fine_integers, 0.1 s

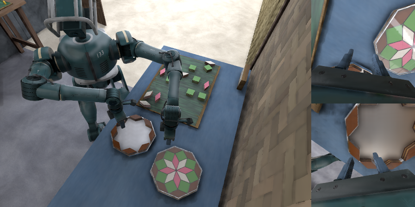R 420 60 64, -1 0 -100, 98 19 -1, 54. L 590 262 65, 0 0 -100, 89 -46 1, 54. Base. Camera 961 57 902, -56 21 -80, 35 94 0
42032,6004,6408,-20000,-24167,52,5381,59024,26225,6473,26761,16341,11,5381,0,0,0

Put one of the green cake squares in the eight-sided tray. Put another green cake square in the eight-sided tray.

42535,5924,6408,-19254,-24767,54,5381,59365,28862,6473,27692,14822,113,5381,2,0,0
